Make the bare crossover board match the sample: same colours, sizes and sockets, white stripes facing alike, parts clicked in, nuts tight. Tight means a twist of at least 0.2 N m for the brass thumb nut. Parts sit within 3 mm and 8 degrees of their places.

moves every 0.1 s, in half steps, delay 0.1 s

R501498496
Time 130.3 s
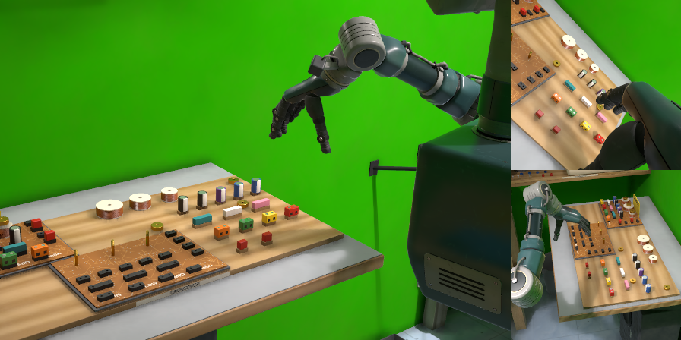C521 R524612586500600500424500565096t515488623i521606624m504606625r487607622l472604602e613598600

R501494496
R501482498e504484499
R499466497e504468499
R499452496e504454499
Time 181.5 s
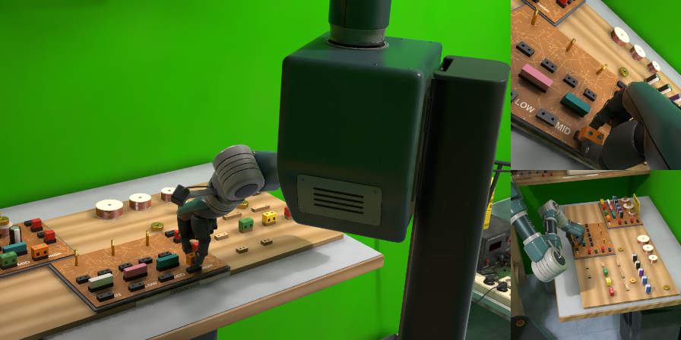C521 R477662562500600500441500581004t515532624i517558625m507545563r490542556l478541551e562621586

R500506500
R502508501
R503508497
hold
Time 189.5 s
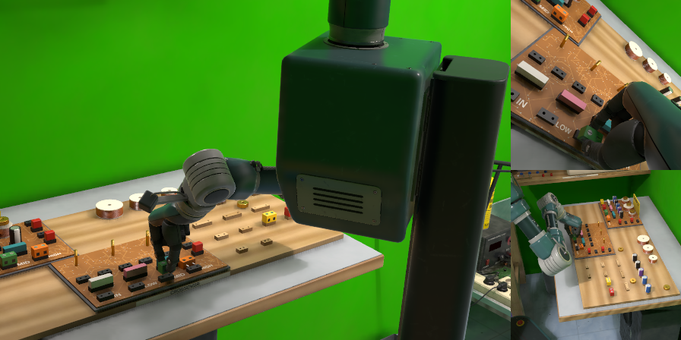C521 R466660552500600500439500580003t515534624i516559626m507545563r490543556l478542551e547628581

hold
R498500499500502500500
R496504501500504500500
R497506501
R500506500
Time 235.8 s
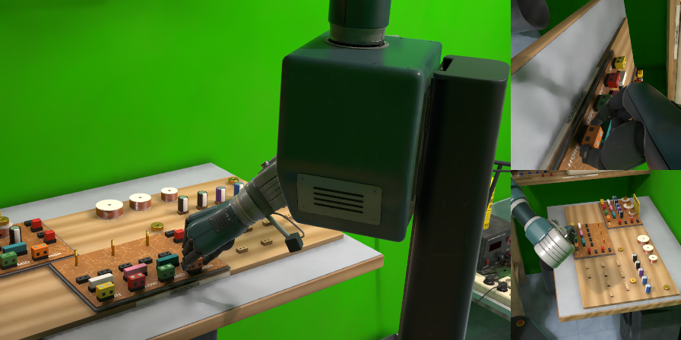C521 R479664560465581548422503438014t516527624i515566626m507545564r490542556l478542551e572591601

Rt500502500r500499503
Rt499502500m500500502
Rm500500502r500500502l501500501
Rt499501499i500497499r500500501
Rt500501500i500499500m500500499r500500499l500499500
Rt500499500i500501500m500500499r500500499l499500499
Rt500499500i500501500
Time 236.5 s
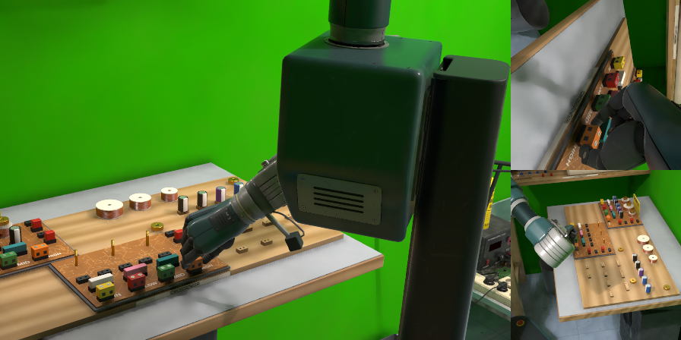C521 R479664560465580548422502438014t516526624i515567626m507544567r490541560l478540554e572591601

Rt500498500i500502500
Rt500497500i500502500
Rt500494500i500507500m500500501r500500501l501500501
Rt499495500m500499503r500499503l501499503
Rm500500505r500499505l501499504
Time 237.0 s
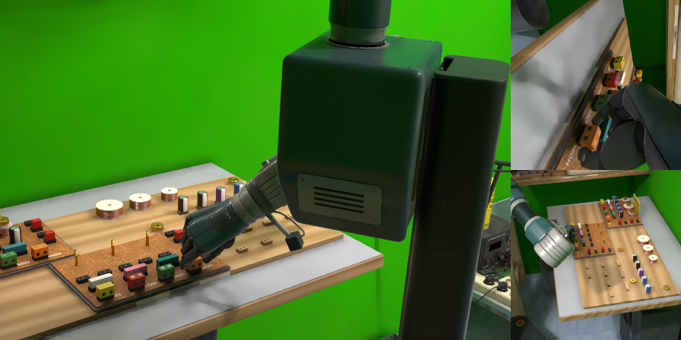C521 R479664560465580548422502438021t516522624i515572626m507544567r490541560l478540554e572591601

Ri500501499m499500505l501499504
R499498496m499501504
R499494496r500500502l500500502
R499486496l500500501
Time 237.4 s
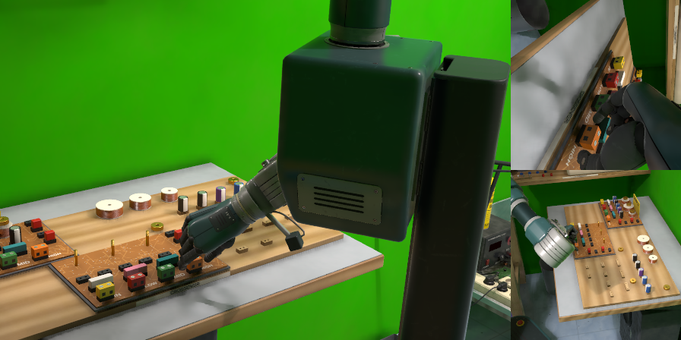C521 R479664560465580548422502438025t516519624i515575625m506544573r490540565l479539559e572591601

R501474498m500500501
R499464502
R493456521497504497500
R486452548493508496500
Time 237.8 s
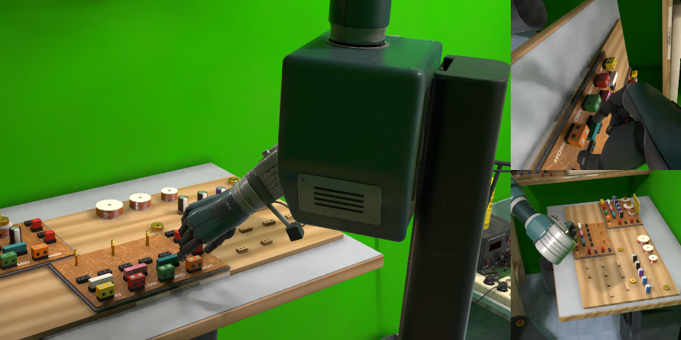C521 R479658561465581547422502438025t516519624i515575625m506544574r490540566l479539559e571587602

R477466577488512492500
R473486596485516489500
R469496601482520490500
R472494598484520491500
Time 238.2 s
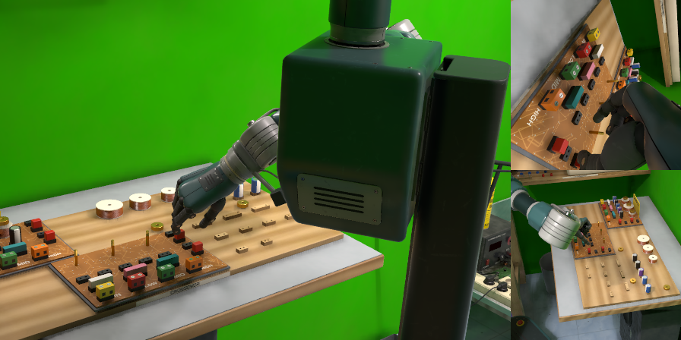C521 R474653577475587543416502445025t516519624i515575625m506543574r490540566l479539559e570573606

R475496591482520490500
R475496589482520492500
R477498585481520494500
R480498586481520494500
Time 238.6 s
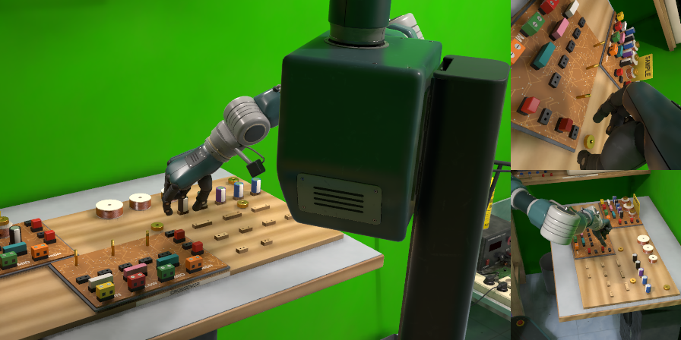C521 R469653596486593534409502458025t516519624i515575625m506543574r490540566l479539559e569570607

R480498586481520494500
R480498586481520494500
R479498584481520494500
R478500586480520496500
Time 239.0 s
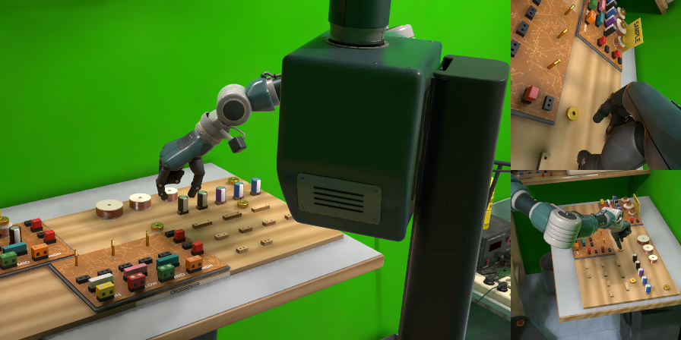C521 R465653614494597522404501471025t516519624i515575625m506543574r490540566l479539559e567574607

R477498591480520496500
R477496596480520498500
R477496596482518498500
R479496592485516499500
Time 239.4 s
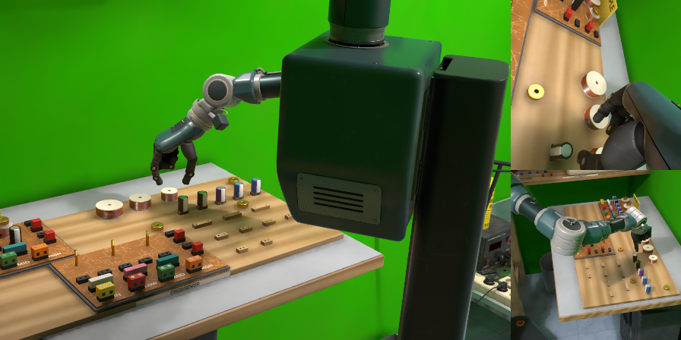C521 R460653634499600508401500484025t516519624i515575625m506543574r490540566l479539559e560585606

R482496574490512499500
R489494553494508498500
R496496526498504499500
R499496508
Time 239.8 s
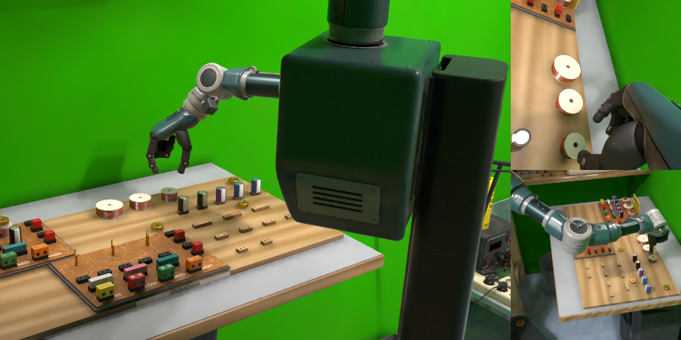C521 R457652648500600500400500492025t516519624i515575625m506543574r490540566l479539559e548593605

hold
hold
hold
Rt499497501i501504501m500500504
Rt499487502i502514502m499505523
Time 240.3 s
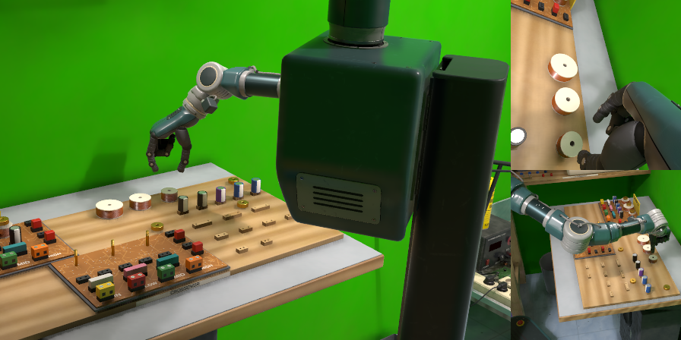C521 R457652648500600500400500492025t516519624i515575625m506543574r490540566l479539559e547593605

Rt500477501i505523501m498528544
Rt500475499i505522499m499552544
Rt500481497i504514498m501552527
Ri505509498m502536508
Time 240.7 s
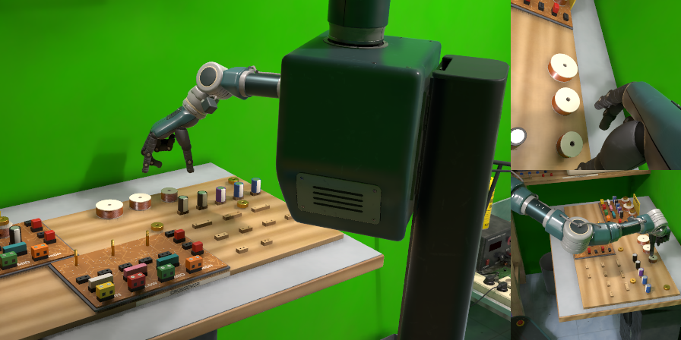C521 R457652648500600500400500492080t515494625i520600626m504579623r490540566l479539559e547593605

Rm502518501
hold
R503500497t500503501i500497501m500496500
R504508495t500508502i500492501m500489500
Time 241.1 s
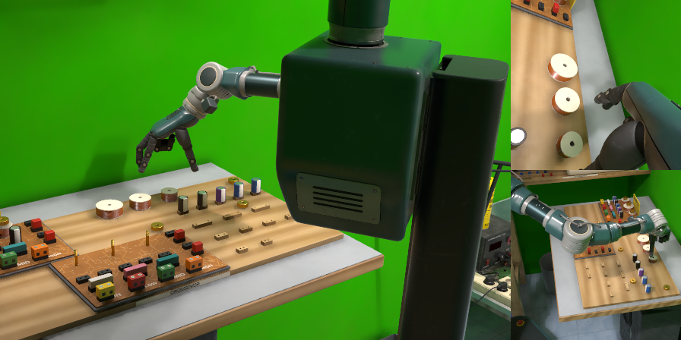C521 R457652648500600500400500492096t515488623i524605625m507606626r490540566l479539559e547593605

R506518496t500511501i500488500
R506526496t500512500m500489499
R506530496t500510499m500489499
R504532495t500510500i500494499m500488500
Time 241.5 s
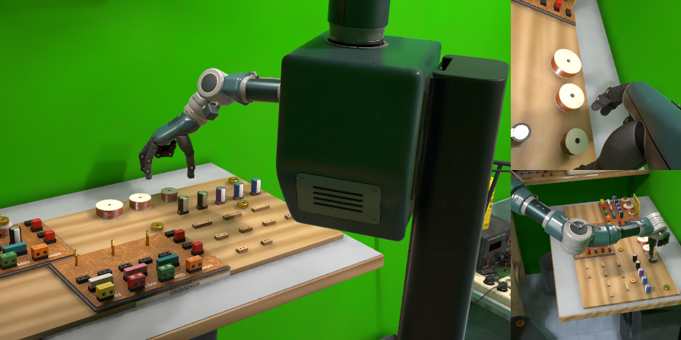C521 R458656648500600500400500492075t515501625i524592626m506591625r490540566l479539559e547595605

R504532495t500506500i500489500m500495500
R503532497t500506500i500493500m500495500
R503530497t500504500i500494500
R503528497t500504500
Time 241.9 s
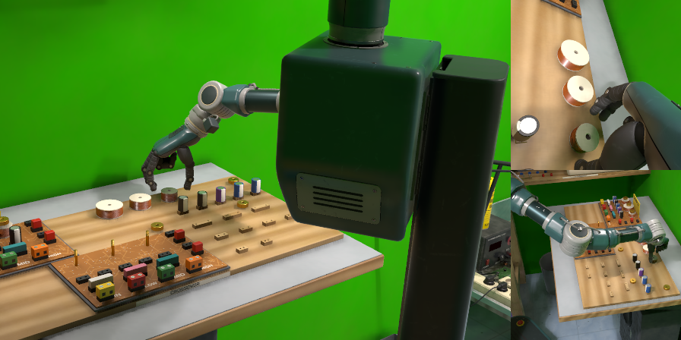C521 R458663648500600500400500492058t515510624i524583625m506582625r490540566l479539559e545598603

R503526497
R503516497t500502500i500498500m500499500r500500498l500500499
Ri500499500r499500500l501500500
Rt500502500i500498500m500498500r500500499l500500499
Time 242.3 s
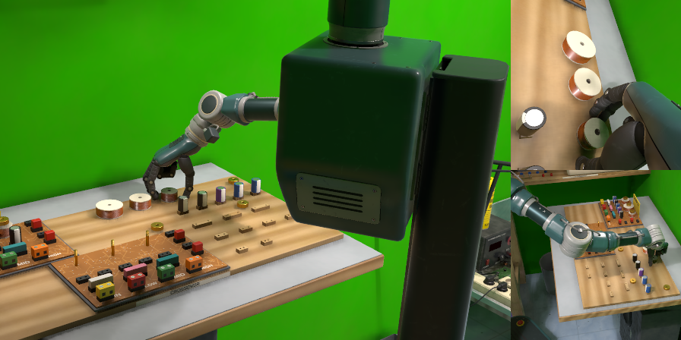C521 R458668648500600500400500492053t515513624i524580625m506580625r490540565l479539559e544601602

Rt500501500i500501500m500500501r500500501l500500501
Ri500501500m500501500
Ri500501500m500501500
R499496497
R494494498
R494494498
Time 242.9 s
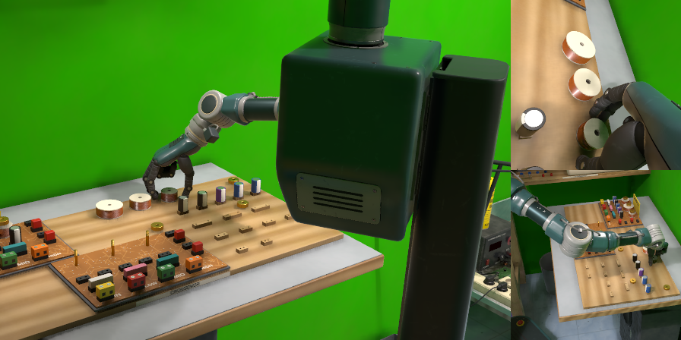C521 R458668648500600500400500492052t515514624i524580625m506580625r490540566l478539560e544600602

hold
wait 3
Rt500503500i500497500m500497500
Rt500505500i500495500m500495500
Rm500495500
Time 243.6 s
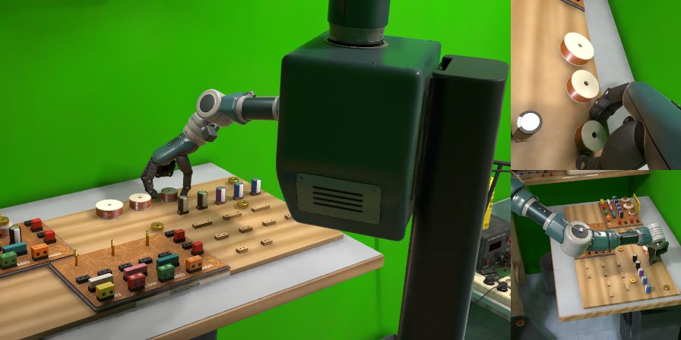C521 R457667648500600500400500492051t515514624i524580625m506580625r490540566l478539560e543601602

Rt500504500i500495500m500495500
Rt500504500i500495500m500495500
Rt500504500m500495500
Rt500504500i500496500m500495500
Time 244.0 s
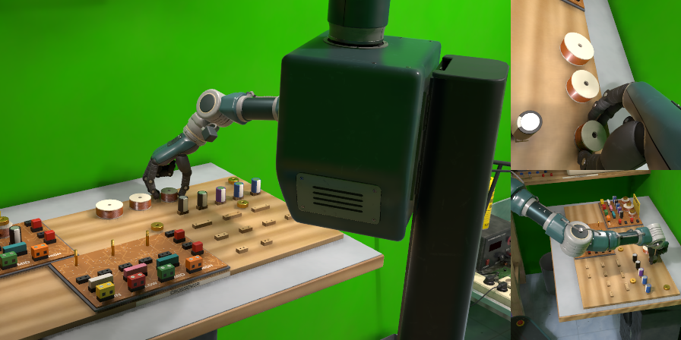C521 R457667648500600500400500492039t515519624i524573625m506573625r490540566l478539560e543601602

Rt500504500i500496500m500495500
Rt500499500i500496500m500498500
Rt500501500i499500500
R501498496t501509498i500498499m500497498r500500499l501500499
Rt501516497i499496499m500494498r500500497l501500497
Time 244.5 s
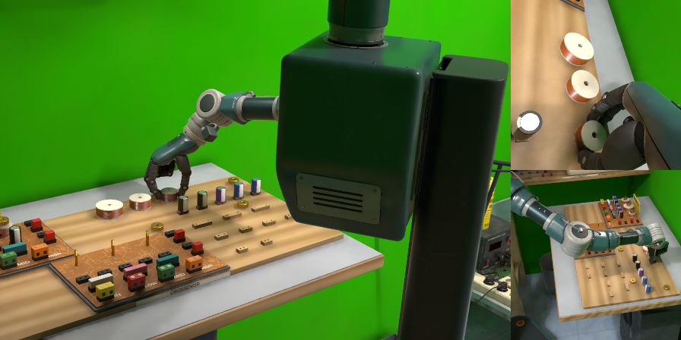C521 R457667648500600500400500492034t515520625i523570625m506569626r490540566l478539560e543601602

Rt501520495i499492498m500492497
Rt501518496r500500497l501500497
Rm499491497r500500497l501500497
R501496496
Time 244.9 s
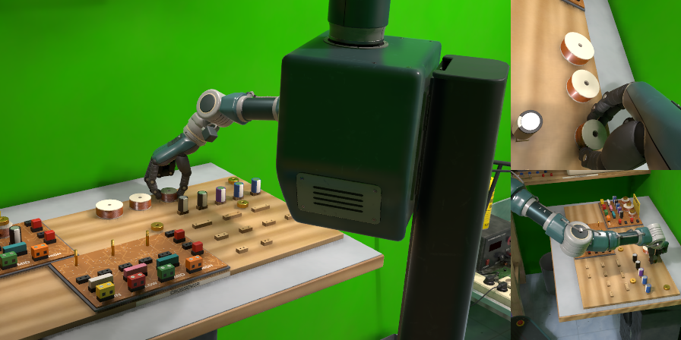C521 R457667648500600500400500492031t515523624i523569625m507569625r490540562l479539556e543601602

R501492498r500500497l500500498
R501484498r500500497l500500498
R501472496e504484508
R502452492
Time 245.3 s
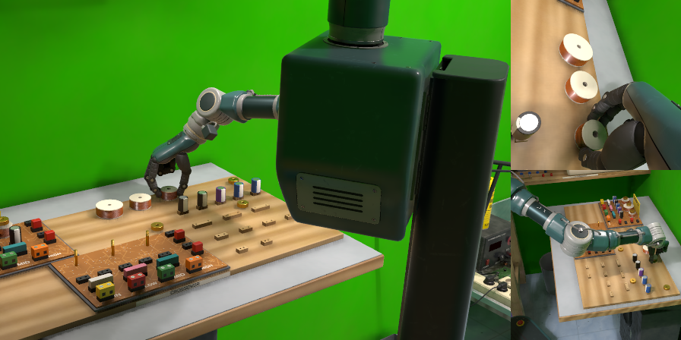C521 R457666648500600500400500492031t515523624i523569625m506569625r490540559l479539553e543600602

R501436485r500501498l500501499
R498438453500498500500
R494450414
R492472382r499501499l500501499
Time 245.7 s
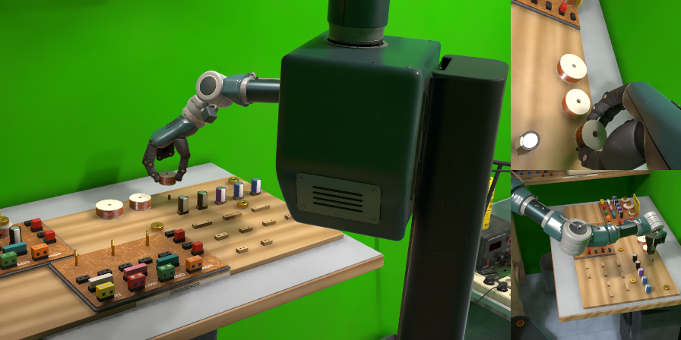C521 R457655642500600501400500491031t515523624i523569625m506569625r491541557l479540552e549594605

R491488367500498500500
R490498362
R492498363498496499500t500517496r500502499l500501499
R493500365
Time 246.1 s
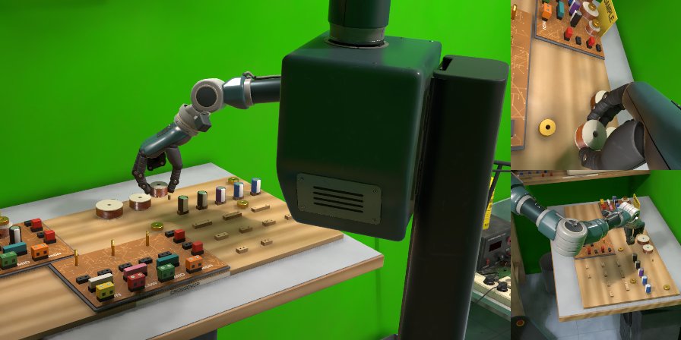C521 R455652616500600501400500490031t515523624i523569625m506569625r490541556l478541551e557588606

R493498372
R492500388
R492502407499498502500
R495510437
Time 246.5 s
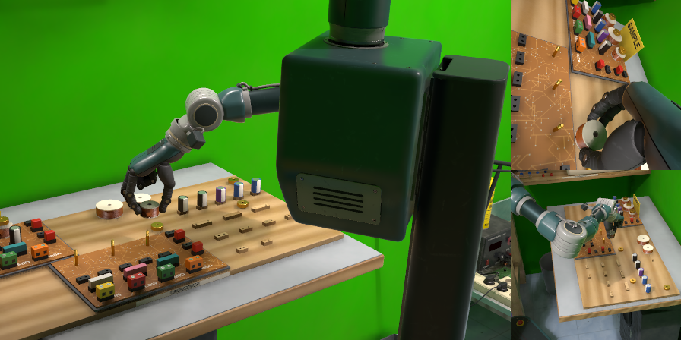C521 R453653592500600501401500489031t515523624i523569625m506569625r490543556l478542551e558590605

R499516464e492510498
R501514485498500499500
hold
hold
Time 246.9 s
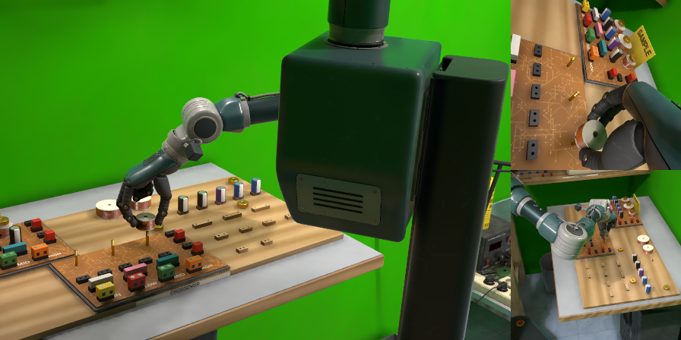C521 R452655585500600500401500488031t515523624i523569625m506569625r490543556l478542551e556593604

hold
R506502496
R508506496503500499500
R505510497
R501508498
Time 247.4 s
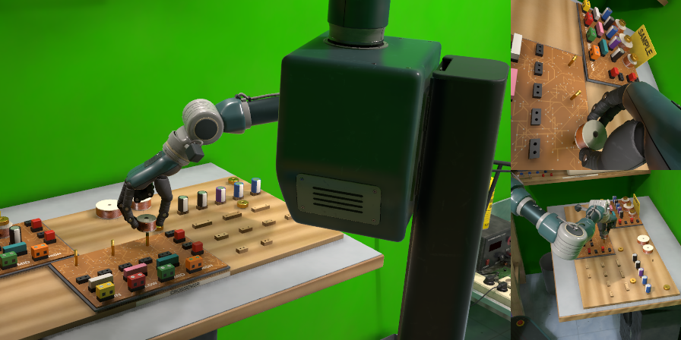C521 R453656585500600500401500488031t515523624i523569625m506569625r490543556l478542551e556593604

R501508498
R503506499
R503504497
hold
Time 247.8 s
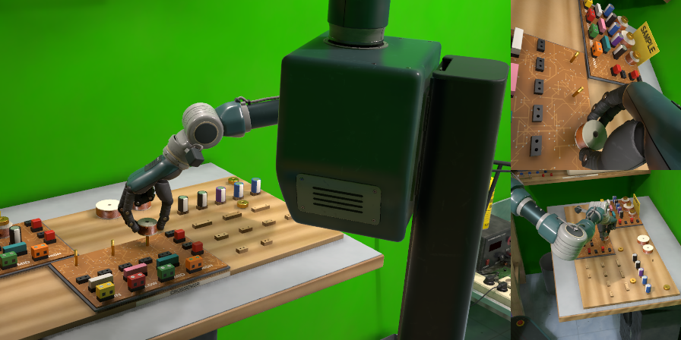C521 R453658585500600501401500488031t515523624i523569625m506569625r490543556l478542551e556594604

hold
hold
R501508498
R501516498
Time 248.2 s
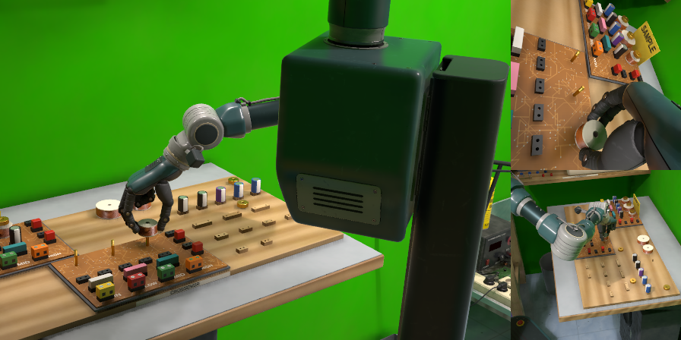C521 R453658585500600501401500488031t515523624i523569625m506569625r490543556l478542551e556594604

R503522499
R503524499
R503524499
R501520496
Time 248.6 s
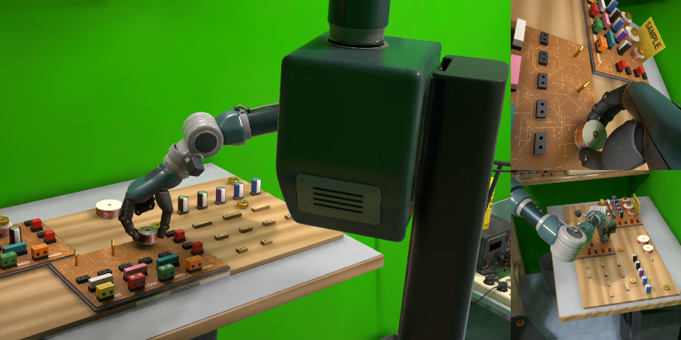C521 R453663585500600501401500488031t515523624i523569625m506569625r490543556l478542551e556596603

R501512496
hold
hold
R501496498t500509498i500496499m500496499
R501490498t500499500i500499500m500499500
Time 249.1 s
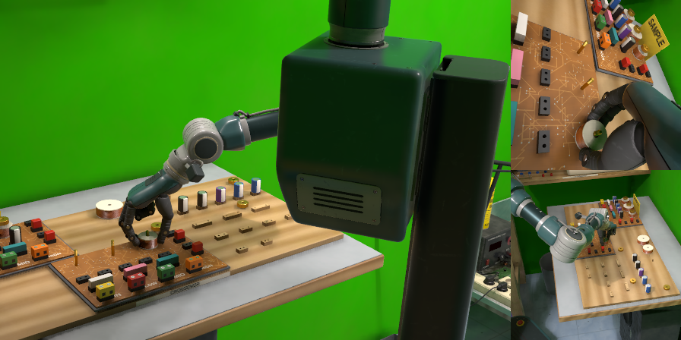C521 R453665585500600501401500488031t515523624i523569625m506569625r490543556l478542551e556597603

R501480496i500501500m500501500
R503466499t500498500i500502500m500501500
R506450506500502500500t500499500i500502500m500502500
R514442521500506500500t500498500i500503500m500503500
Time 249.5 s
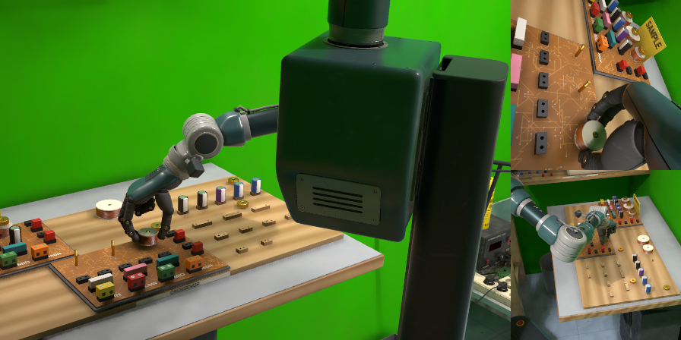C521 R453662585500600501401500488035t515521624i523570625m506570625r490543556l478542551e556596603

R526456555500510500500t500495500i500505500m500506500r500499504l500499503
R541478587500516500500t500496500i500505500
R551492609500520500500r500498507l501498506
R553496614500522500500m501502500l500499504
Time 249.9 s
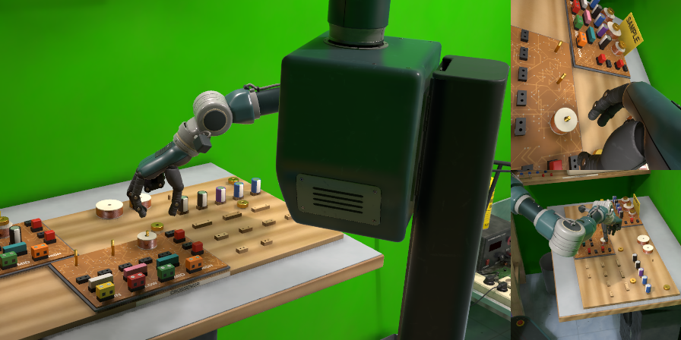C521 R458653596500600501400500495043t515517624i523575625m506576625r490542559l478541553e562585606

R553496614500522500500r500500504l500500503
R553498614500524500500r500500502l500500502
R551496613500526500500r500500502
R550496611502528501500
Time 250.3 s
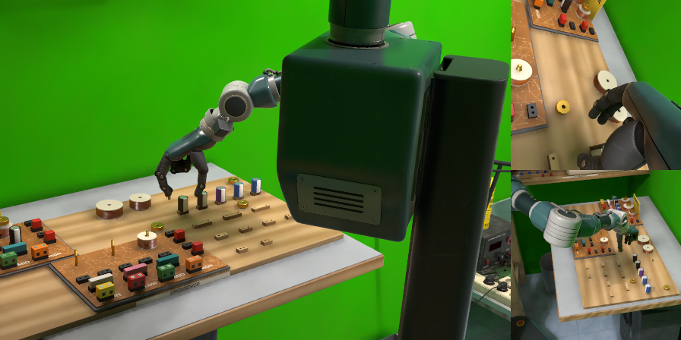C521 R469653620500600500401500511046t515516624i523577625m507577625r490541564l478540557e568572607

R550496611502528501500r500500502l501500501
R550498611500526500500r500499501
R552498612500524500500
R551498609500524500500l500499501
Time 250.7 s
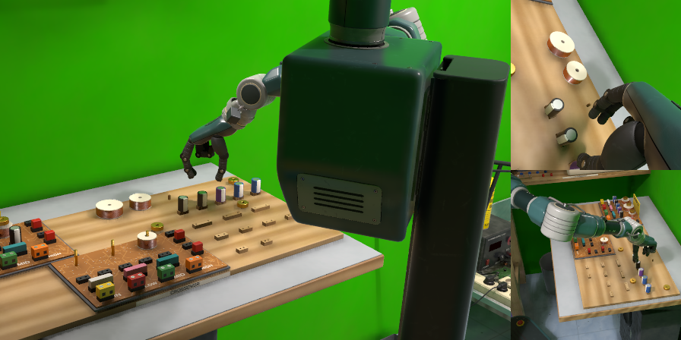C521 R479652644500600500405500530046t515516624i523577625m507578625r490541566l479540559e569567607

R549498607503524499500
R545504601502522501500
R536520583502516501500
R526536561500512500500
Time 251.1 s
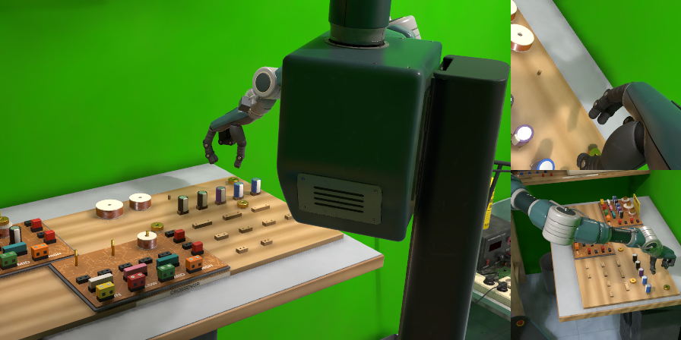C521 R489653667500600500411500545046t515516624i523577625m507578625r490540566l478539560e568572607

R515544530501510498500
R508540507
R503522497
hold
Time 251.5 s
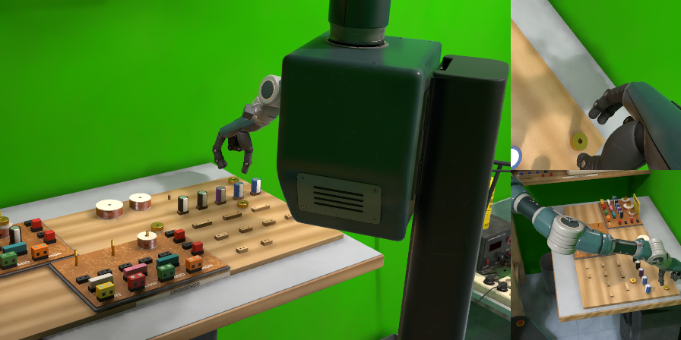C521 R493661676500600500414500551046t515516624i523577625m507578625r490540566l478539560e564582606

R501498496
hold
R501500496t500503500i500498500m500497500
R501510496t501503500i500499500m500498500
R501520496t501509499i500497500m500496499r500501499l500500499
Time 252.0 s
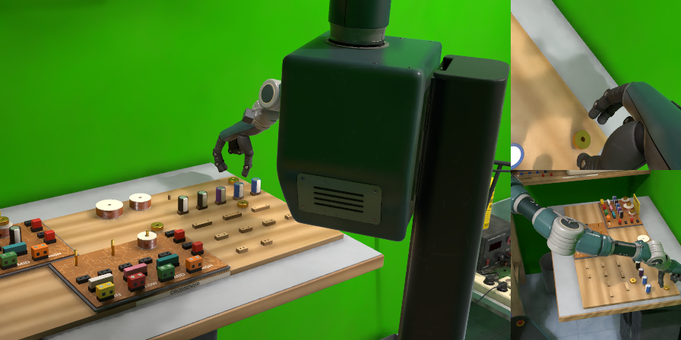C521 R493662676500600500414500551045t515517624i523576625m507577625r490540566l478539560e564583606

R501526496t500501500i500501500m500499500r500501500l501500500
R501522496t500506499i500497500m500496499r500500499l501500499
R501514496t500498500i500499500m500499500r500500501l500500501
R503504497502502501500t500503500i500498500m500498500l500501500
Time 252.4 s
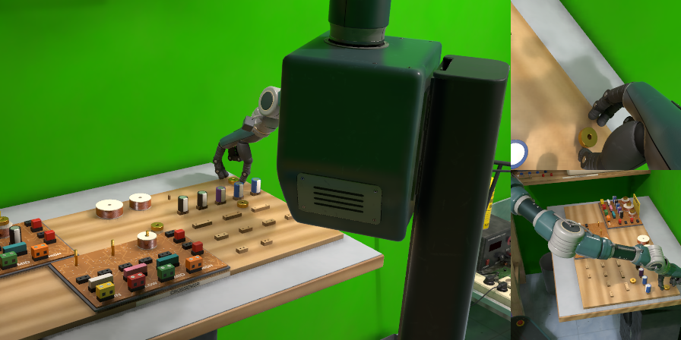C521 R493667676500600500414500551038t515522624i523575625m507574625r490541565l479539559e562587605

Rt500497500m500501500l500500501
hold
Rt500498500m500501500
hold
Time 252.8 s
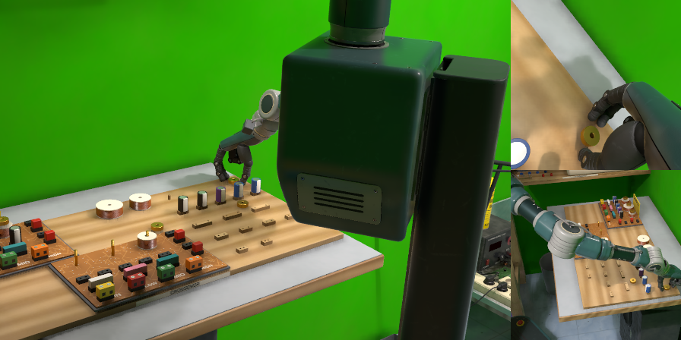C521 R493668676500600501415499552037t515521624i523573625m507573625r490540566l479539560e562587605

Rt500504500i500496500m500496500
hold
Ri500496500m500496500
Rt500503500i500496500m500496500
Ri500496500m500496500
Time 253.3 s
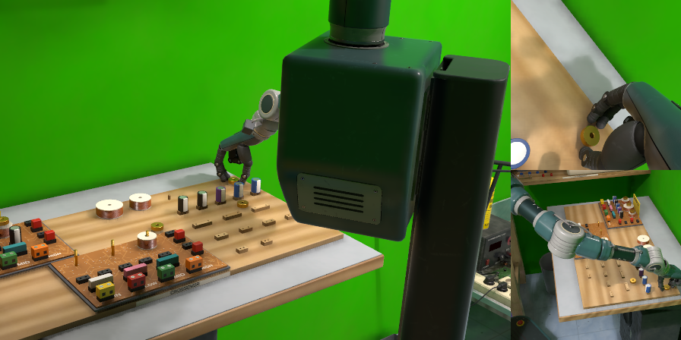C521 R493668676500600501415500552030t515524624i523569625m507570625r490540566l479539560e562587605

Rt500503500i500496500m500496500
Rt500503500i500496500m500496500
Rt500503500i500496500m500496500
Rt500503500i500496500m500496500
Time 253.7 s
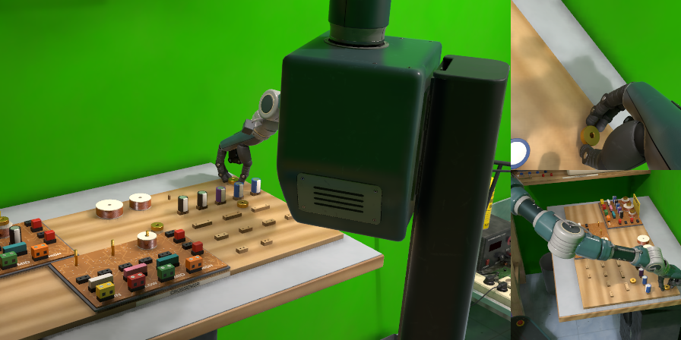C521 R493668676500600501415500552023t515527624i523565625m507565625r490540566l479539560e562587605

Rt500498500i500501500m500496500
Rt500503500i500499500m500499500r500500499l500500499
Rt500508498i500497499m500498499r500500497l500500498
Rm500499499l501500497
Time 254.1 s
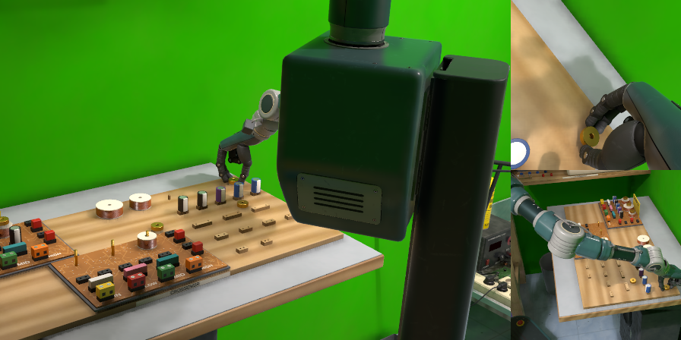C521 R493668676500600501415500552021t515526624i524563625m507562625r490540566l479539560e562587605

Ri500496499m500497499r500500497
Rt501506499i499496499r500500497l501501497
R499496496r500500497
Rr500500497l500500498
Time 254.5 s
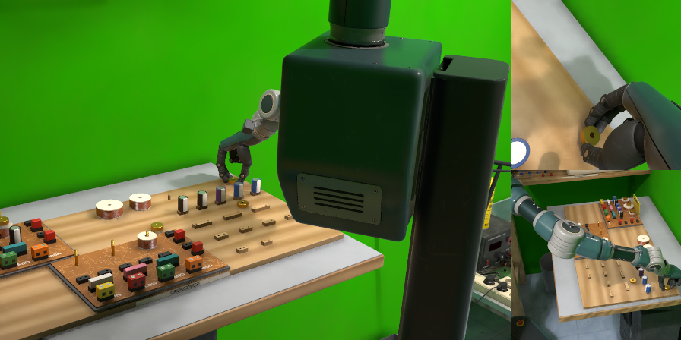C521 R493668676500600501415500552019t515528624i524563625m507563625r490540562l479539556e562587605

R501494496t501507498r500501497l500500498
hold
hold
R501498496r499501498l500501499
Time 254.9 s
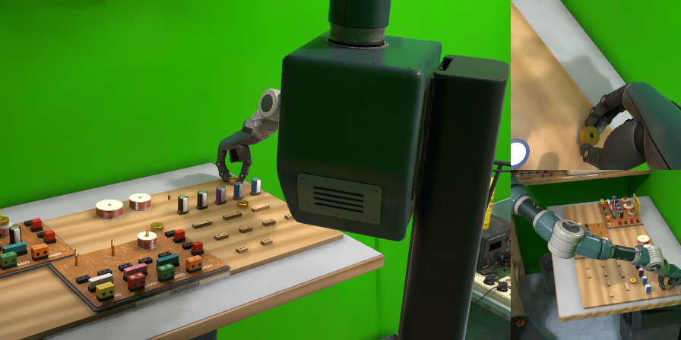C521 R493668676500600501415500552019t515528624i524563625m507562625r490541559l479540554e562587605

Rt501508499m499496498
R501492496l500501499
R499482496i499496499r500501499l500501499
R500464494500496500500
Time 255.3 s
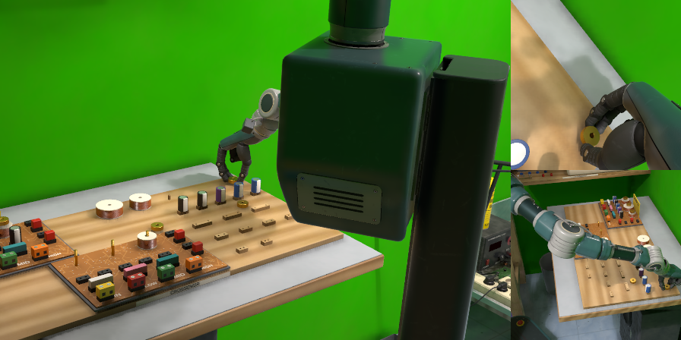C521 R493667676500600501415500552019t515528624i524563625m506562625r490542557l478541553e562587605

R501446492500490500500
R493434477500474500500t501509498i500495499l500500499
R479436447500452500500r500501499
R468454422500436500500e503480503
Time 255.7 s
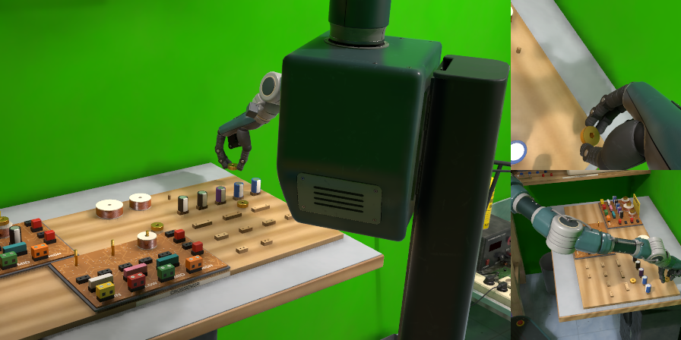C521 R492657673500600501409500541019t515528625i524563626m506562625r490543557l478541552e565580606

R466478411500430500500
R466494411498426499500
R467500415498424499500
R465496421497426501500
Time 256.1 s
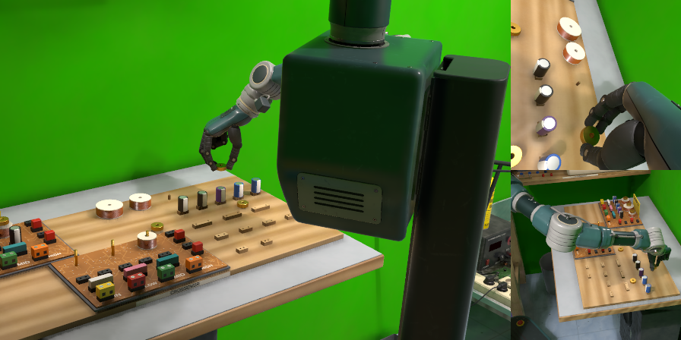C521 R485653656501600501400501492019t515528625i524563626m506562625r490543556l478541551e565578607

R466498424499426502500
R466500424500426500500
R468500424500426500500
R470498425498426499500
